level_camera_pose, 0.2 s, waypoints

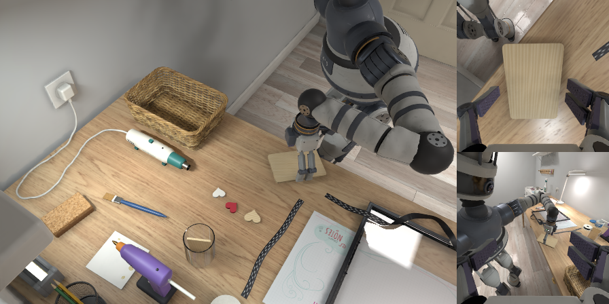R 77 497 972, 62 34 -71, -75 -1 -66, 120. L 215 835 632, 1 100 0, 18 0 -98, 113. Camera 858, 2 78 62, 100 -2 0
R519624493562534429425499434120 L554709408501600500518500402113

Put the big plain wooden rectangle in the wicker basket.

L554712408500600500519500402113
